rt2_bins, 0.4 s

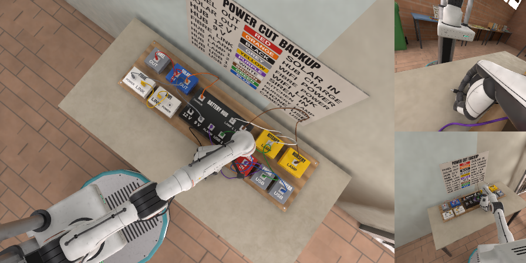R 616 -25 8, -23 -29 -93, -87 48 6, 0, tips 24 52 154, 26 78 157, 10 63 92, -14 60 82, -31 58 75. Base. Camera 592 -3 1277, 7 13 -99, 86 -51 0

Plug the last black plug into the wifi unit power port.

0 127 130 145 133 124 120 255 128 128 128 128 128 128 128 128 128 127 129 128 128 128 128 128 128 128
